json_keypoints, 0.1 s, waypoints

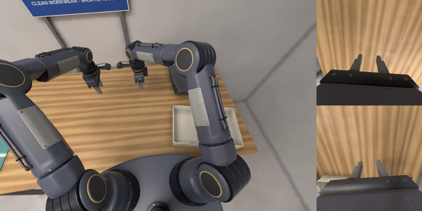R 576 15 162, 0 0 -100, 100 -1 0, 42. L 577 242 163, 1 0 -100, -100 1 -1, 43. Base. Head -8 58. Camera 42 -12 778, 52 -7 -85, -14 -99 0
{"right": {"points": [575.9, 14.3, 282.2, 544.9, 15.0, 162.3, 606.6, 14.5, 162.2]}, "left": {"points": [575.9, 241.6, 283.5, 545.7, 241.7, 163.2, 608.2, 241.3, 163.8]}, "base": [0.0, 0.0, 0.000], "head": [-0.140, 1.012]}

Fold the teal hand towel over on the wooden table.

{"right": {"points": [575.9, 15.5, 281.8, 545.2, 16.5, 161.7, 607.0, 15.9, 161.8]}, "left": {"points": [575.9, 243.5, 283.0, 545.9, 243.5, 162.6, 608.4, 243.2, 163.3]}, "base": [0.0, 82.8, 0.002], "head": [-0.139, 0.997]}
